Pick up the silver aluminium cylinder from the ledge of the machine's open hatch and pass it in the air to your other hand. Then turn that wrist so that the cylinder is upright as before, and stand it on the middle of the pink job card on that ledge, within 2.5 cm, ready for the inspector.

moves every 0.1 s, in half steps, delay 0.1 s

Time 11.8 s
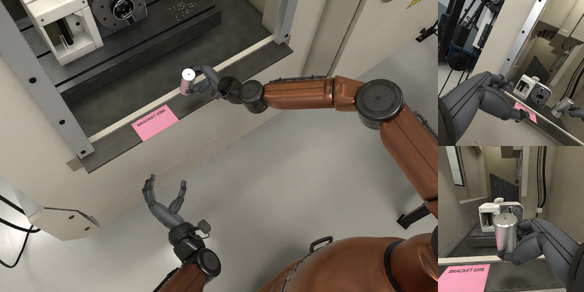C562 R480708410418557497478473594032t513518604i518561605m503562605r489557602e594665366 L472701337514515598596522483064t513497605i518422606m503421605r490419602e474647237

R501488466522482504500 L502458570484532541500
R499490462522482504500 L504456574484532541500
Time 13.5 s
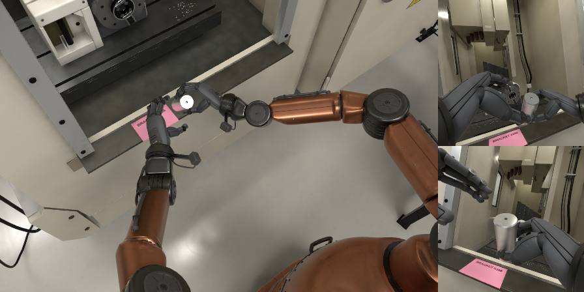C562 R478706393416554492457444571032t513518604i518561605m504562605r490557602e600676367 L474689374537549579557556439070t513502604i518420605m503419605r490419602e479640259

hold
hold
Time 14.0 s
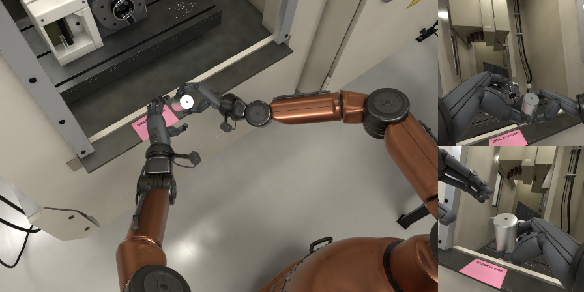C562 R478706392416554492457444571032t513518604i518561605m504562605r490557602e600676367 L475691376537549579557556439065t513500605i518423605m503422605r490421602e479643262

L520532553499498502500t500495500i500506500m500505500r500505500
L518526545t500495500i500506500m500505500r500505500
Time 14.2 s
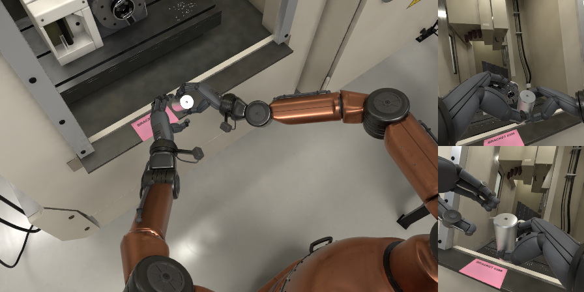C562 R478706392416554492457444571032t513518604i518561605m504562605r490557602e600676367 L477694382537549579556556439059t513497605i518426605m503425605r490424602e480646268

L515518529i500505500m500505500r500505500
L507508513t500496500i500505500m500505500r500505500
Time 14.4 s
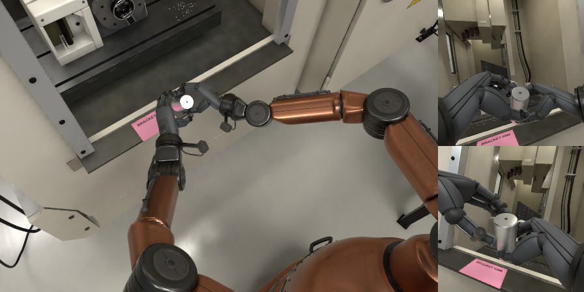C562 R478706393416554492457444571032t513518604i518561605m504562605r490557602e600676367 L479697386536550579557555439052t513494605i518430605m504428605r490427602e481649271

Lt500496500i500505500m500505500r500505500
Lt500496500i500505500m500505500r500505500
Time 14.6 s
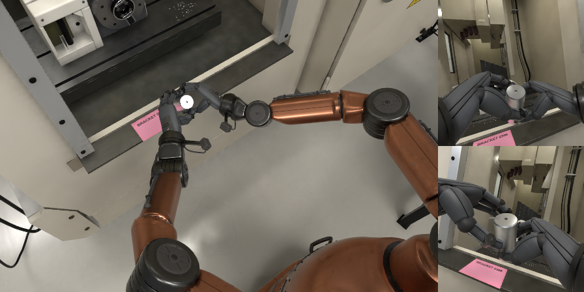C562 R478706392416554492457444571032t513518604i518561605m504562605r490557602e600676367 L479698388536550579557556439047t513492605i518433605m504431605r490430602e481649272

Lt500496500i500505500m500505500r500505500
Lt500496500i500505500m500505500r500505500
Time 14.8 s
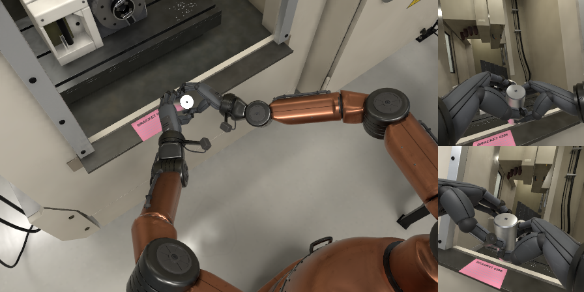C562 R478706392416554492457444571032t513518604i518561605m504562605r490557602e600676367 L479698387536550579557556439042t513490605i518436605m504434605r490433602e481649272

Lt500496500i500502500m500505500r500505500
Lt500496500i500499500m500505500r500505500
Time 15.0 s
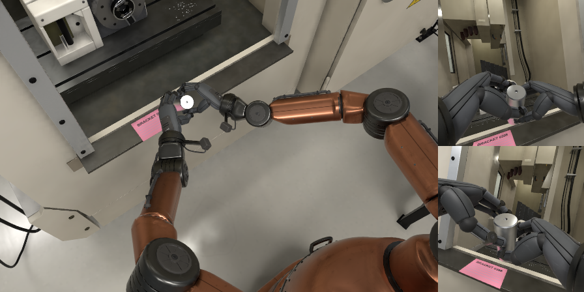C562 R478706392416554492457444571032t512517604i518561605m504562605r490557602e600676368 L479698388536550579557556439037t513487605i518438605m504437605r490437602e481649272

Lt500496500m500501500r500505500
Lt500495499i500504499m500502499r500505500
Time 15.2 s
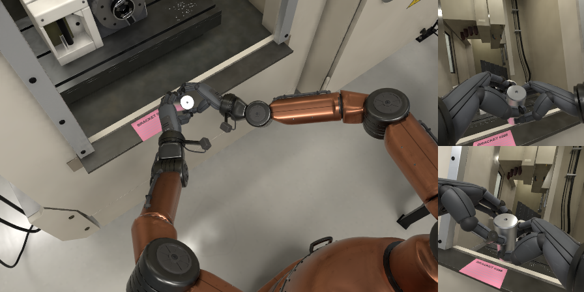C562 R478706392416554492457444571032t512517604i518561605m504562605r490557602e600676367 L479698388536550579557556439036t513486605i518437605m504438606r490440602e481649272

Rt505533487i499481494m500490496r501496499 Lt501482496i500512498m500506498
Lt502471491i500518496m500510497
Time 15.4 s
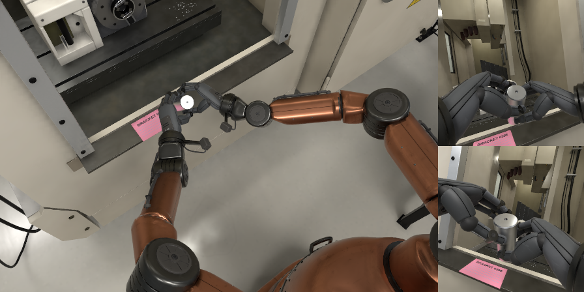C562 R478706392416554492457444571032t512517604i518561605m504562605r490557602e600676368 L479698387536550579557556439034t513485604i518438605m504438605r490442602e481649272

Lt503468489i499519495m500512496r500505499
Lt503468488i499520494m500513496r500506498
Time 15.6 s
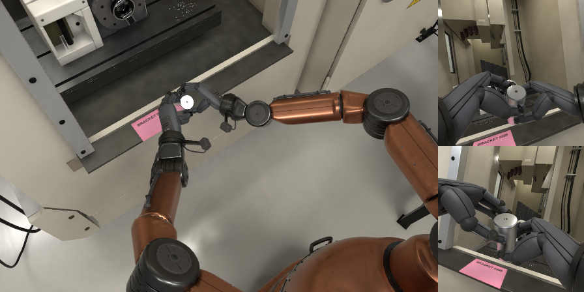C562 R478706392416554492457444571031t513517604i518561605m503561605r490556602e600676368 L479698387536550579557556439032t513483604i518439605m503438605r490443602e481649272

hold
hold
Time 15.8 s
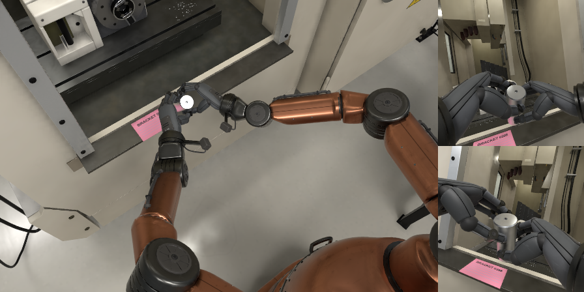C562 R478706392416554492457444571031t513517604i518561605m503561605r490556602e600676368 L479698387536550579556556439031t513483604i518439605m503439605r489444602e481649272

hold
Rt502518496i499490498m500495499r500498500
Rt500499500i500499500m500499500r500499500
R503496500t500498500i500502500m500502500r500502500
R506494499t500497500i500504500m500504500r500505500
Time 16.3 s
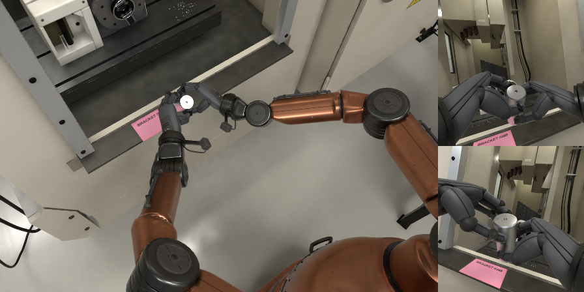C562 R478706393416554492457444571034t512514605i517561605m503561605r490556602e601675368 L479698387536550579556556439031t513483604i518439605m503439605r489444602e481649272

R516490499t501491499i500511500m500511500r500510500
R530484501t501480499i500520500m500519501r500523500
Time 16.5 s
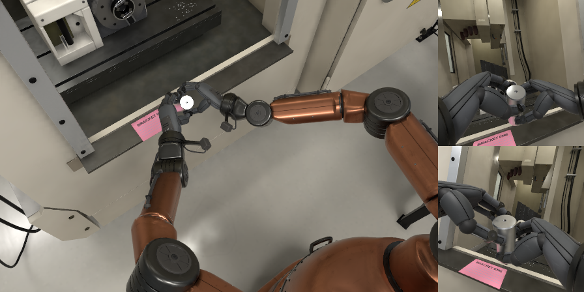C562 R478705392416554492457444571040t512512605i517564605m503564605r490559602e602674368 L479698387536550579557555439031t513483604i518439605m503439605r489445602e481649272

R549474502i500515500m500515500 L492496497498496496500
R566464500t500491500 L484496495495492494500
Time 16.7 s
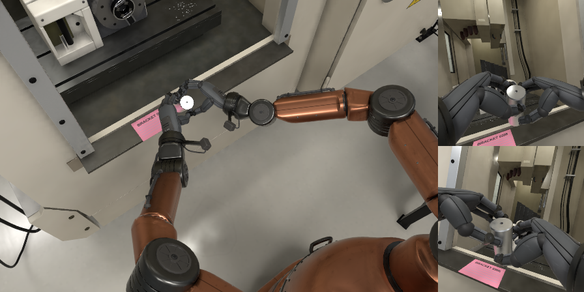C562 R482703393416554493458444571064t513501604i517577606m503576606r490573603e607671369 L479698387536550579557555439031t514483604i518439605m503439605r489445601e481649272

R581458497t499500500 L475496496493486492500
R592458493 L470498499490482490500
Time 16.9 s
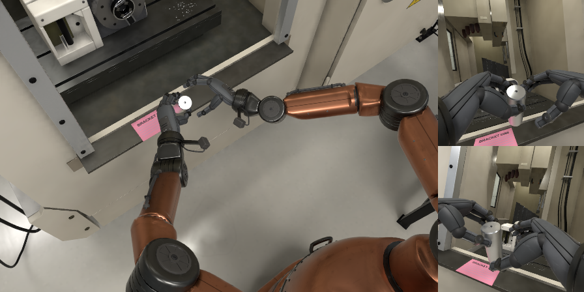C562 R490699393416554493458444571073t513495604i517581606m503581605r490580602e615666371 L477698387535551579561552440031t514483604i518439605m503439605r489445601e481648271

R591464490t500502500 L468502505487478485500
R581470487e586476496 L465506509485476483500t501467488r501503500
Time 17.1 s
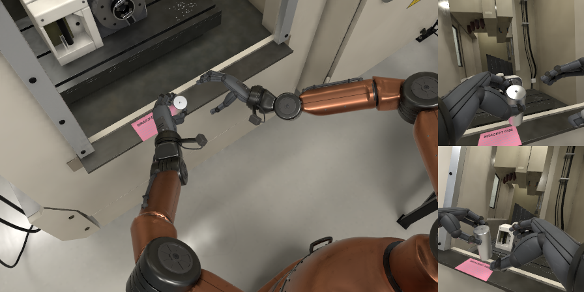C562 R500694392416554493458444571072t513497604i517581606m503581605r490581602e625661371 L473698387531552579568546443031t514483604i518439605m503439605r489445601e483645273

R563478488e568486494 L467508510485474483500
R546486490e543486493 L469508511485474483500
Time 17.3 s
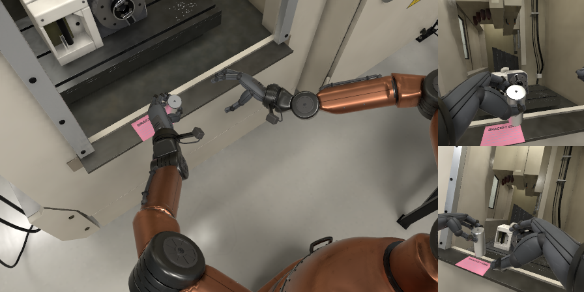C562 R508691391416554493458444572071t513497604i517581606m503581605r490581602e632660370 L469699388528555579575538447031t513483604i518439605m503439605r489445602e485642276

R525496494 L471512511483474482500
L471512511482474484500
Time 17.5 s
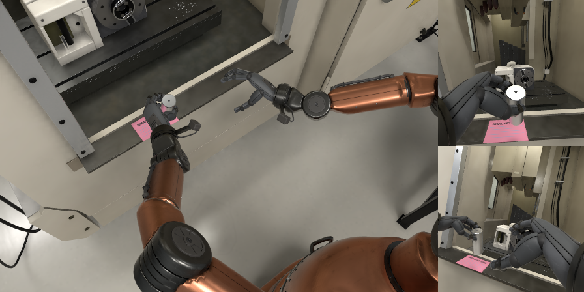C562 R512691390416554493458444571071t513497604i517581606m503581605r490581602e635659370 L466701390524558578583530452031t513483604i518440605m503439605r489445602e488641279

L470508512484472485500m501512496r501505499
L471514511485472483500
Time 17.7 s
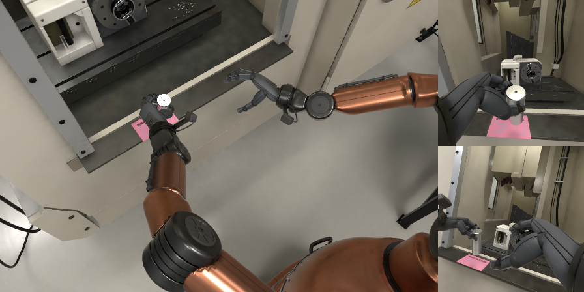C562 R513691390416554493458444571071t513497604i517581606m503581605r490581602e635658370 L463702391520561576588522459031t513483604i518440605m503439605r489445602e492638284

L471518511483472482500
L470520512483474482500
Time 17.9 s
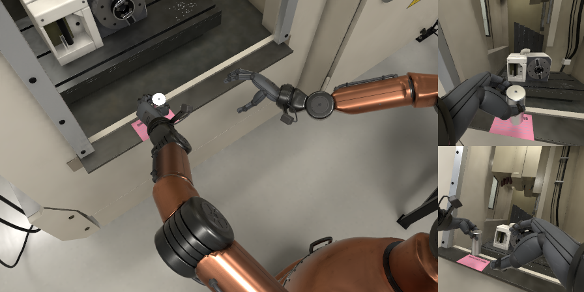C562 R513691390416554492458444571071t513497604i517581606m503581605r490581602e635658370 L460704392517564575593514467031t513483604i518440605m503439605r490445602e498637290

L476522512487476485500
L478524508489480489500
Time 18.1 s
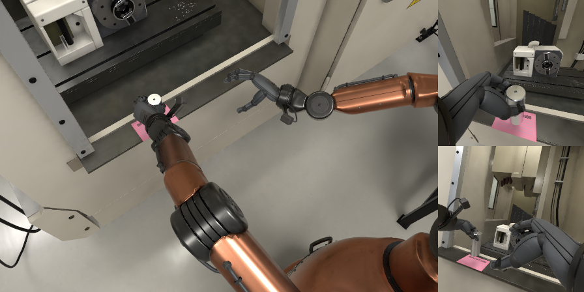C562 R513691390416554492457444571071t513497604i517581606m503581605r490581602e635658370 L457706394515567573597506475031t513483604i518440605m503439605r490445603e504638296

R501498498 L485520506492486494500
L492518504497492498500
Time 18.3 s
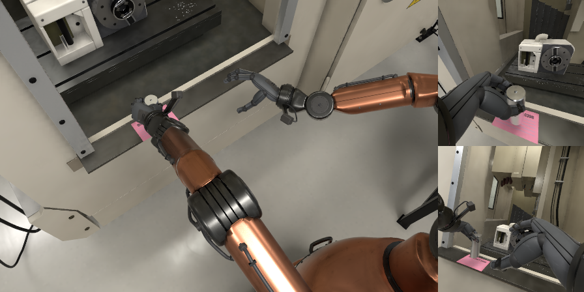C562 R513691390416554492457444571071t513497604i517581606m503581605r490581602e635658370 L455709395513569571598501481031t513483604i518440605m503439605r490445603e508640301

hold
hold
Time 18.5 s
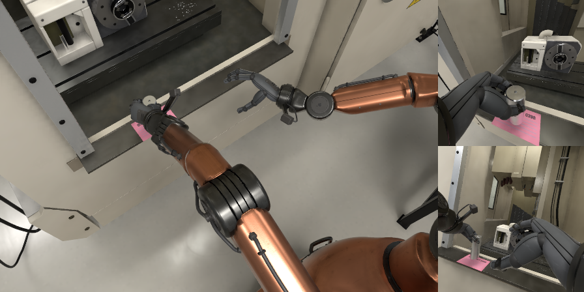C562 R513691390416554492457444571071t513497604i517581606m503581605r490581602e635658370 L454711396512570571599500483031t513483604i518440605m503439605r490445603e509641302

L500498497500500500500
hold
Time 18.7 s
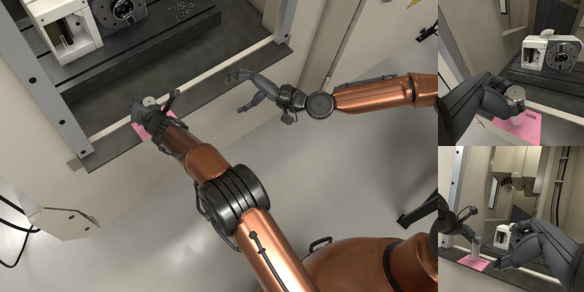C562 R513691390416554492457444571071t513497604i517581606m503581605r490581602e635658370 L454711395512570571599500483031t513483604i518440605m503439605r490445603e509641302

hold
L499506504497500500500
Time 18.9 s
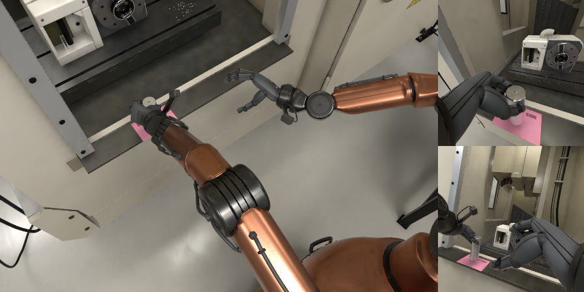C562 R513691390416554492457444571071t513497604i517581606m503581605r490581602e635658370 L454712395512570571599500483031t513483604i518440605m503439605r490445603e509641302

L498514509
L501518508497500500500
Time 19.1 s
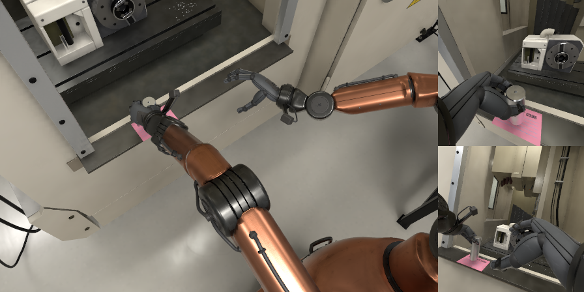C562 R513691390416554492457444571071t513497604i517581606m503581605r490581602e635658370 L454713396512571570599500483031t513483604i518440605m503439605r490445603e510644303

L498516503497500500500
L500512500497500500500
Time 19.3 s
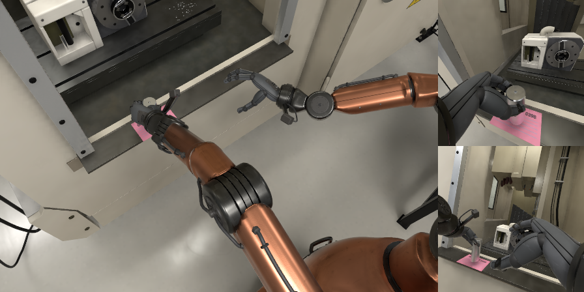C562 R513691390416554492457444571071t513497604i517581606m503581605r490581602e635658370 L454715397512571569599500483031t513483604i518440605m503439605r490445603e511646305

L500506500
hold
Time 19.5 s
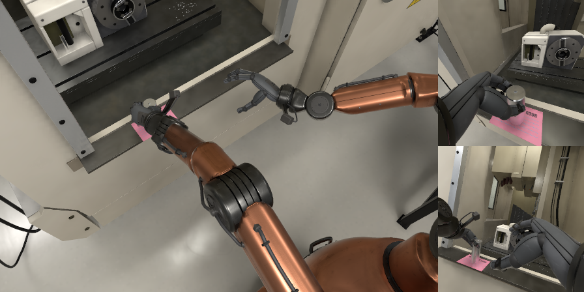C562 R513691390416554492457444571071t513497604i517581606m503581605r490581602e635658370 L454716397512572568599500483031t513483604i518440605m503439605r490445603e512647305

hold
hold
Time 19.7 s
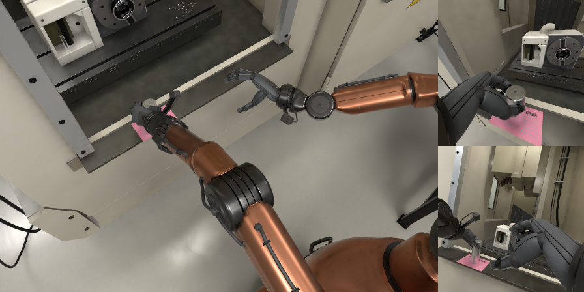C562 R513691390416554492457444571071t513497604i517581606m503581605r490581602e635658370 L454716397512572568599500483031t513483604i518440605m503439605r490445603e512647305

hold
L501502498
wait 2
Lt500483496i499510498m501506498r500503499
L501500498t499500500i500501500m500501500r499500500
Lt500502500i500498500m500498500r500498500
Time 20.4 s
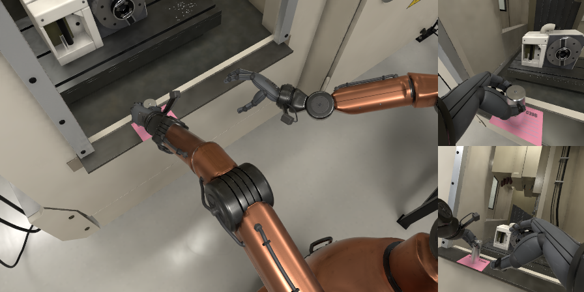C562 R513691390416554492457444571071t513497604i517581606m503581605r490581602e635658370 L454716397512572568599500483033t513484604i518439605m504439605r490445602e512647305

L501498496t500504500i500496500m500496500r500495500
L499488489t500510500i500490500m500490500r501489500
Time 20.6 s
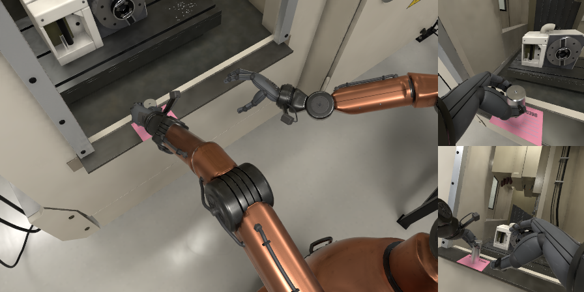C562 R513691390416554492457444571071t513497604i517581606m503581605r490581602e635658370 L454717397512572568599500483037t513486604i518437605m503437606r490443603e511646305

L497474478t500519499i500480499m500480499r500476500
L498460463t499515500i500480499m500485500
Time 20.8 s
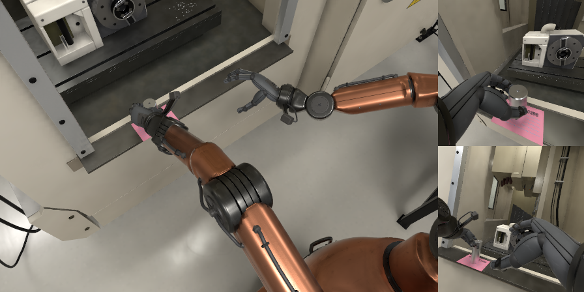C562 R513691390416554492457444571071t513497604i517581606m503581605r490581602e635658370 L454714395512572568599500483054t513495605i518427606m503428606r490432603e510643303

L499452449t499508500i500491500
L503442434
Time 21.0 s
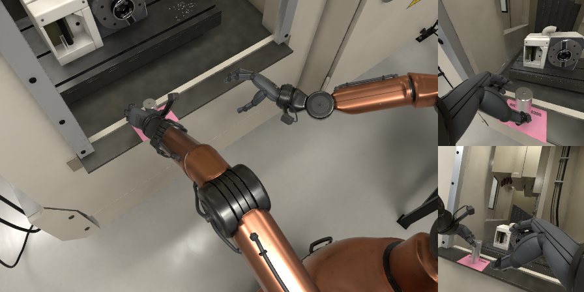C562 R513691390416554492457444571071t513497604i517581606m503581605r490581602e635658370 L453709389511572569599500484073t512503604i518416605m503419605r490420603e508635298

L509440426i500503500
L515446425
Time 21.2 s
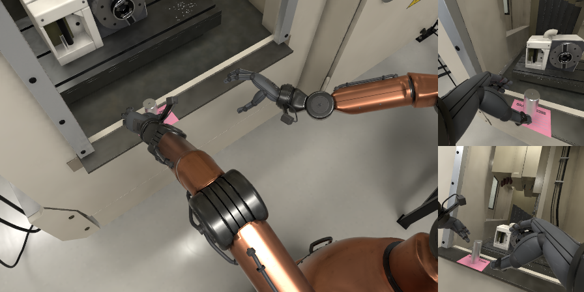C562 R513691390416554492457444571071t513497604i517581606m503581605r490581602e635658370 L454703381511572569599500484071t512503605i518418605m503419606r490419603e506626290

L518456431
L517468445
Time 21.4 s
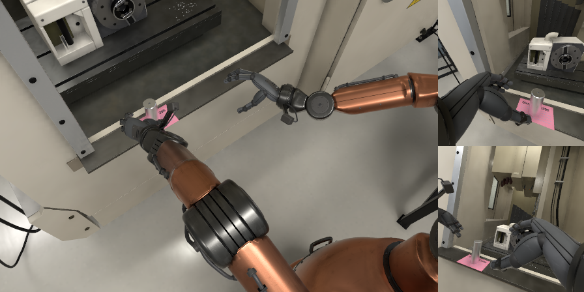C562 R513691390416554492457444571071t513497604i517581606m503581605r490581602e635658370 L456698374511572569599500484071t512503605i518419605m503419606r490419603e505619283

L514478463
L508490481
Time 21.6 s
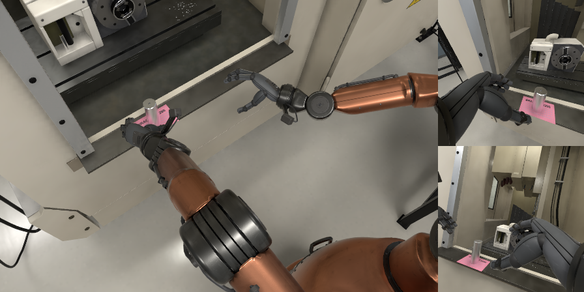C562 R513690390416554492457444571071t513497604i517581606m503581605r490581602e635658370 L457696369511572569599500484071t512503605i518419605m503419606r490419603e505616279

hold
L500500500500502500500
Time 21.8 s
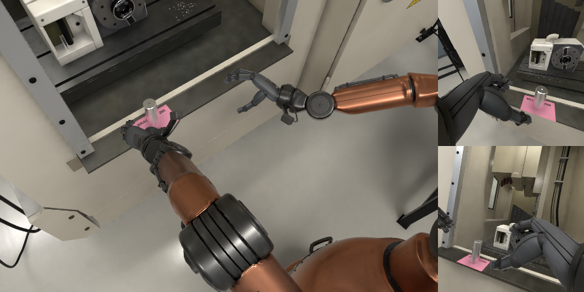C562 R513691390416554492457444571071t513497604i517581606m503581605r490581602e635658370 L458695368511572569599500484071t512503605i518419605m503419606r490419603e505615279

hold
hold
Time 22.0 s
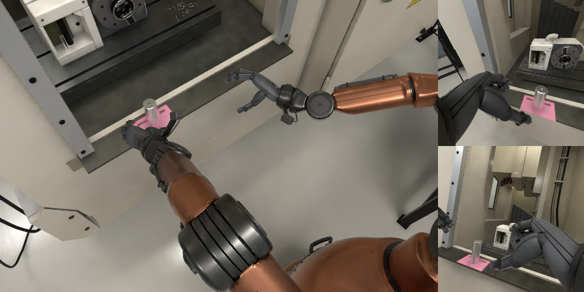C562 R513691390416554492457444571071t513497604i517581606m503581605r490581602e635658370 L458695368512572568599500483071t512503605i518419605m503419606r490419603e504615278

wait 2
L498498499
hold
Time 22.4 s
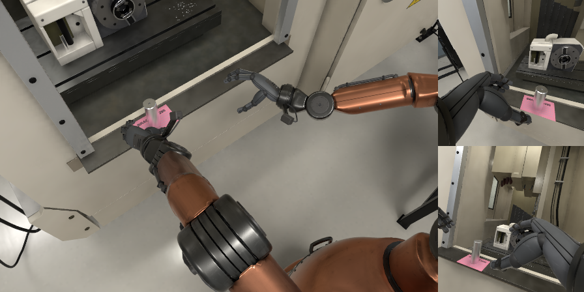C562 R513691390416554492457444571071t513497604i517581606m503581605r490581602e635658370 L458695368512572568599500483071t512503605i518419605m503419606r490419603e504615278

hold
hold
